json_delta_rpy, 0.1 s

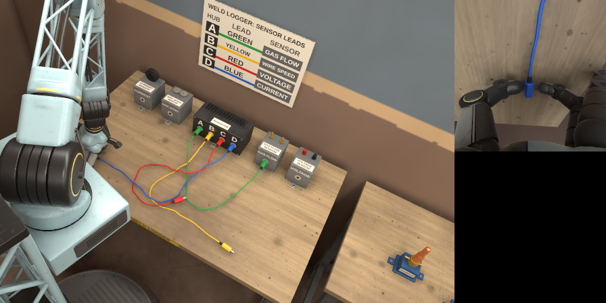R 342 327 7, -6 10 -99, -94 -35 2, 27, tips 0 -26 158, 30 122 160, 0 24 160, -30 125 156. Base. Camera -102 -538 1227, 53 35 -77, 67 -73 13

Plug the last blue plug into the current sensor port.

{}
